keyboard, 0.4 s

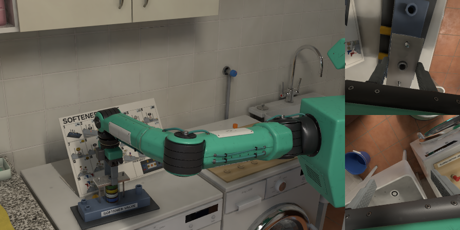R 819 653 1759, 0 100 0, -97 0 -26, 110. L -192 733 1288, 0 100 1, 46 1 -89, 54. Base. Camera 869, 1 37 93, 100 -2 0

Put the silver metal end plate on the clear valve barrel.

L> f3 x12
